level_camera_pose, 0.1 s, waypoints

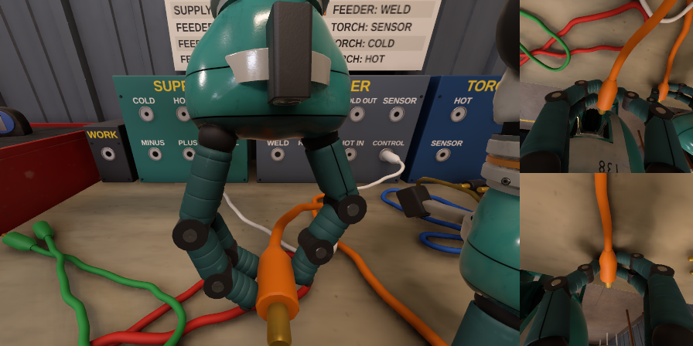R 162 192 63, 3 99 -17, 94 2 33, 18, tips 0 -15 145, 12 20 145, -12 19 145. L 9 110 96, 3 98 -20, 99 0 16, 18, tips 0 20 144, 12 -13 145, -12 -18 146. Base. Head 0 23. Camera 210, 0 39 92, 100 0 0
R540548266503599483594502533018t500500500i500500500m500500500 L502527274503598480599500516018t500500500i500500500m500500500 B500500500 E500500

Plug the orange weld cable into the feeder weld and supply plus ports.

R540544266503598483595503532003t500528486i500479493m500469483 L502527274503598480599500515004t500469484i500527485m500519493 B501500500 E504497
